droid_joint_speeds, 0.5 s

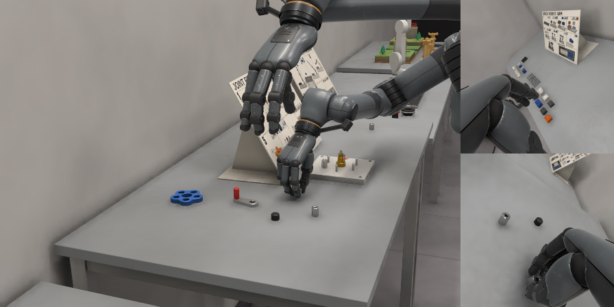R joints 53 10 -65 95 44 -64 14, 458 221 841, 0 0 -100, 32 95 0, 10, tips 17 32 124, 25 60 125, 6 57 125, -13 40 66. L joints 63 135 -66 105 83 -78 75, 349 699 1154, 0 0 -100, -15 -99 0, 96, tips 17 13 122, 29 -106 123, 6 -107 125, -18 -107 121. Torso joints 607. Camera 48 1517 1373, 39 -87 -31, -91 -40 -3

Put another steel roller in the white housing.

[0.01, 0.03, 0.04, 0.07, 0.02, -0.06, 0.03, 1.00, 0.002, 0.016, -0.005, 0.000, -0.004, -0.004, 0.000, -0.006, -0.003, 0.000, 0.000, -0.005, 0.00, 0.00, 0.00, 0.00, 0.00, 0.00, 0.00, 0.00, 0.000, 0.000, 0.000, 0.000, 0.000, 0.000, 0.000, 0.000, 0.000, 0.000, 0.000, 0.000, 0.000]
